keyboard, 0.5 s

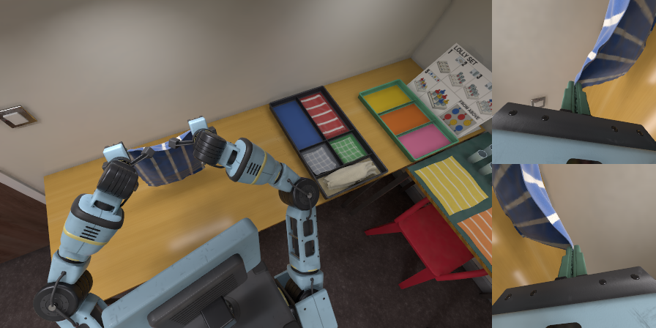R -138 699 493, -32 62 72, -25 -79 56, 2. L -350 696 395, -32 61 72, 25 79 -56, 2. Base. Camera 1943, 4 89 46, 100 -4 0

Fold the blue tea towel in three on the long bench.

R> a17 f6 w40 i3 j1 x2 L> a18 f9 w41 i2 j1 x2
